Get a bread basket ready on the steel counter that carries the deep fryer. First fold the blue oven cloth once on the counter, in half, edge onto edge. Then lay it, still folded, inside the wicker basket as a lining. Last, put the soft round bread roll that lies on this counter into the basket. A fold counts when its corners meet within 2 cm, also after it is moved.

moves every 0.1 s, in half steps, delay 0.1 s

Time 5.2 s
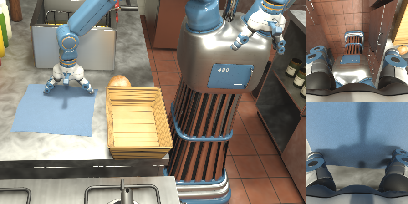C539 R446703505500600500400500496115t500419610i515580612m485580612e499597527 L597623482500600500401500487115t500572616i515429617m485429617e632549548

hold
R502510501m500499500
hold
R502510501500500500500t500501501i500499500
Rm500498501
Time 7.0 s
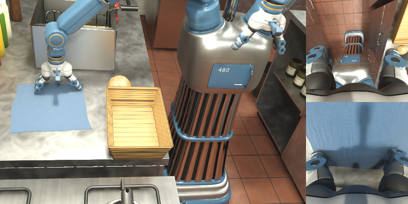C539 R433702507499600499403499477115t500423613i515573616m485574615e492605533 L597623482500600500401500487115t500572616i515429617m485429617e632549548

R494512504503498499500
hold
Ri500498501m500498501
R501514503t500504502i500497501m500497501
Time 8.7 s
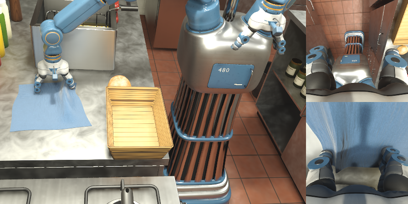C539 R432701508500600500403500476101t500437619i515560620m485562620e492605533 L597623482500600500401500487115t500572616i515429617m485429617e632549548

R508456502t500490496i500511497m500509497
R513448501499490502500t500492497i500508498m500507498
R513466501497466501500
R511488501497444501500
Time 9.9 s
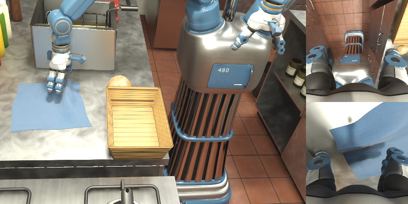C539 R440692508501600494497494400115t500428616i515571617m485571618e491589542 L597623482500600500401500487115t500572616i515429617m485429617e632549548

R508500502497450501500
R506500501497470501500
R502500501500486500500
hold
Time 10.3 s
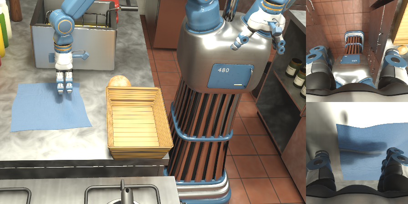C539 R441692509502600493524493403115t500428616i515571617m485571618e491589544 L597623482500600500401500487115t500572616i515429617m485429617e632549548

hold
hold
R501502503494504499500t500503500i500495500m500495500
R500504504486508498500t500510500i500490500m500490500
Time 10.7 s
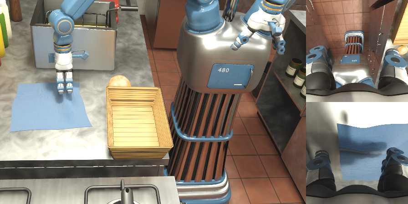C539 R441693509502600492523491403115t500429616i515570618m485570618e490589545 L597623482500600500401500487115t500572616i515429617m485429617e632549548

R499508506478512496500t500512500i500489500m500489500
R499510506474514494500t500511499i500490499m500490499
R499508506476512495500t500503500i500500499m500500499
R498508504484510497500t500509502i500493501m500493501
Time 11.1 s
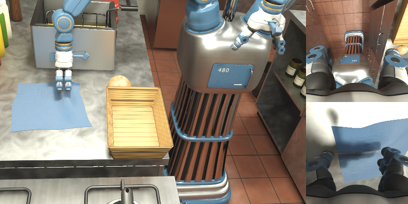C539 R441695510504597474514474404095t500441616i515558618m485558618e486588554 L597623482500600500401500487115t500572616i515429617m485429617e632549548

R500512500492506498500t500503500i500497500m500498500
R502514496t500504500
R503510495t500509500i500493501m500493501
R503504495t500501499i500498499m500498499
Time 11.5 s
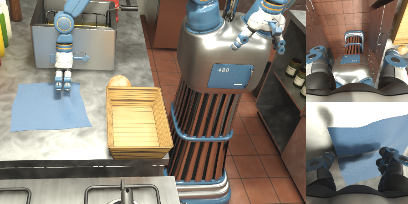C539 R441697509504596471511471405087t500446617i515555618m485555618e485590555 L597623482500600500401500487115t500572616i515429617m485429617e632549548

R503502495497500501500t500502499i500497499m500497499
R504500495t500502499i500498499m500498499
R504500495498500499500t500504500i500496500m500496500
R504500495t500505500i500495500m500495500
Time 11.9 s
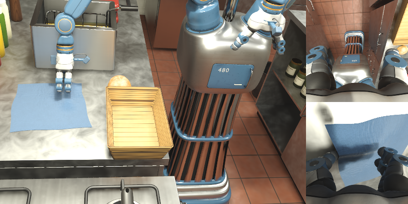C539 R442697508503595470511469405080t500449616i515551617m485552617e485590555 L597623482500600500401500487115t500572616i515429617m485429617e632549548

R505500498498500499500t500505500i500495500m500495500
R507500499497500501500t500504500i500493500m500493500
R506500501496500500500t500505500i500495500m500495500
R507498499t500507500i500493500m500493500
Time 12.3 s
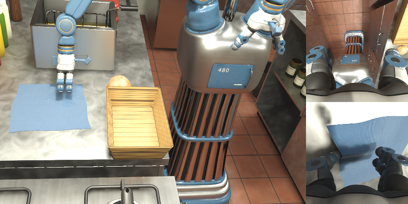C539 R443698508504595468511468406069t500454616i515545617m485546618e485590556 L597623482500600500401500487115t500572616i515429617m485429617e632549548

R506500501498500499500t500505500m500493500
R509500500496500498500t500505500i500495500m500495500
Rt500505500i500495500m500495500
Ri500495500m500495500
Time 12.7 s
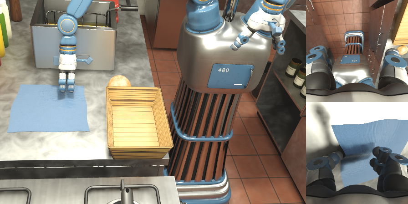C539 R445697508504594466510466407058t500460616i515540617m485540618e485590557 L597623482500600500401500487115t500572616i515429617m485429617e632549548

Rt500506499i500496499m500495499
Rt500511497i500491498m500490498
Rt500503500i500498500m500498500
Rt500498500
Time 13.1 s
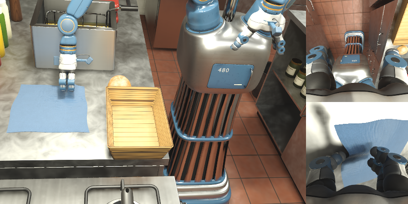C539 R445697508504594466511466407043t500467615i515534616m485533617e485590557 L597623482500600500401500487115t500572616i515429617m485429617e632549548

R499500502i500502501m500503501
hold
R499500502
hold
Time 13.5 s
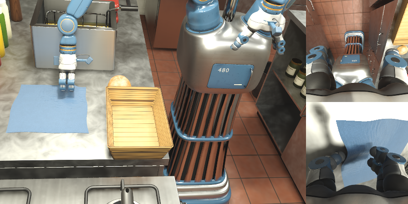C539 R445698508504594466511466407050t500463615i515535617m485535618e485590557 L597623482500600500401500487115t500572616i515429617m485429617e632549548

hold
R502502501504490502500t500502500i500499500m500499500
R503504504507484503500i500498500m500498500
R503506504507484503500t500501500
R503506504508486506500i500499500
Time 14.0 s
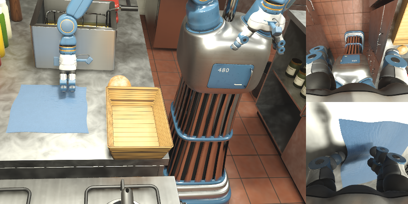C539 R445698508505595469518469407048t500464615i515534617m485535617e485590556 L597623482500600500401500487115t500572616i515429617m485429617e632549548

R502504505510488507500t500503499i500497499m500497499
R502504505511492510500t500504500i500495500m500495500
R502504505512494512500m500495500
R502504505512498512500t500503501
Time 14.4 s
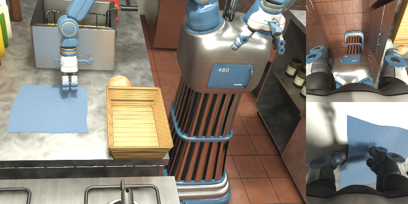C539 R445700509502597477527477406042t500467615i515531617m485532617e487589551 L597623482500600500401500487115t500572616i515429617m485429617e632549548

R502504505513500510500t500504501i500496500m500495500
R501504503514502509500t500506500i500495500m500495500
R502504501512504508500m500495500
R502504501508506506500t500507500i500493500m500493500
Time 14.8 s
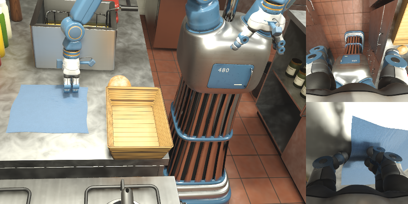C539 R446700510494599487528489405033t500471616i515527617m485527617e491588545 L597623482500600500401500487115t500572616i515429617m485429617e632549548

R502502501503506504500t500510500i500490500m500494500
R504500502500508500500t500510500i500489500m500495500
R506500501501510498500t500505500i500495500m500494500
R504498500501508498500t500505500i500495500m500494500
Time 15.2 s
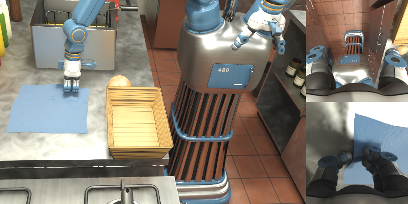C539 R446701510492599489523491403017t500480616i515519618m485521618e492587543 L597623482500600500401500487115t500572616i515429617m485429617e632549548

R503498499m500494500
R502498501500502500500t500503499i500497499m500498499
Rt500505498i500494498m500497498
Rt500505498m500497498
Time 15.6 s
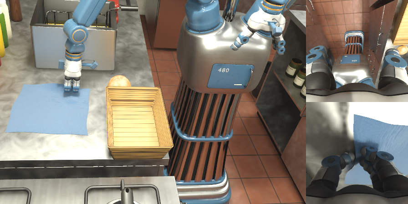C539 R447700510492599490520492402010t500484616i515516618m485516617e493587542 L597623482500600500401500487115t500572616i515429617m485429617e632549548

hold
hold
R500500500t500502499
Rt500501499i500499499m500499499
R499500497
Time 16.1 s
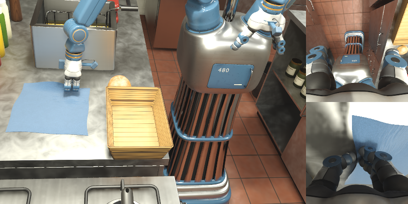C539 R447700510492599490520492402005t500486615i515512617m485516617e493587542 L597623482500600500401500487115t500572616i515429617m485429617e632549548

R501500494504502497500t500498500i500502500m500501500
R502502492506504496500t500494501i500506501m500503501
R502502492506504496500t500489501i500511501m500507501
R501500494t500491501
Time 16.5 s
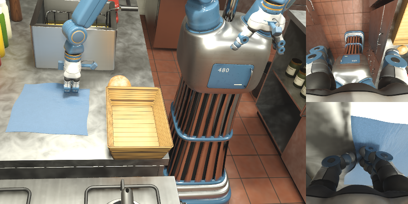C539 R447701508494600493518495402013t500482615i515516617m485518617e493588540 L597623482500600500401500487115t500572616i515429617m485429617e632549548

hold
hold
hold
R500500500501500498500
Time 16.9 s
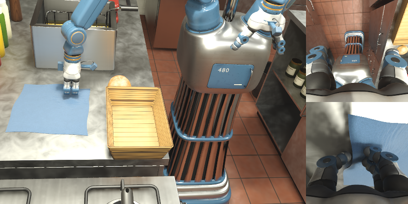C539 R447701508494600494518495402024t500476616i515523617m485523618e493589539 L597623482500600500401500487115t500572616i515429617m485429617e632549548

hold
hold
hold
R504496502499500497500
R504492502500500496500
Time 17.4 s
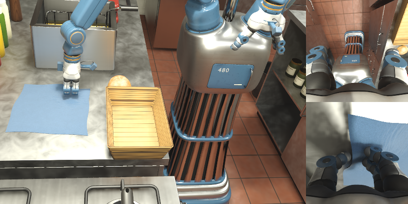C539 R447701508495600494518495402025t500476616i515523617m485523618e493589540 L597623482500600500401500487115t500572616i515429617m485429617e632549548

R504492502500500496500
R503492499497498496500
R503492495
R504492491498498499500
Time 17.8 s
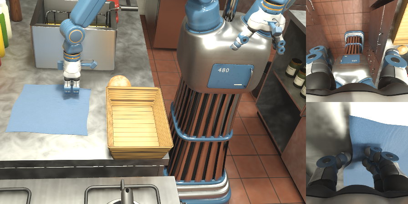C539 R448699508498600493518493402025t500476616i515523617m485523618e493588541 L597623482500600500401500487115t500572616i515429617m485429617e632549548

R503494488
R503496488498500499500
R504502491496500500500
R506506496494498504500
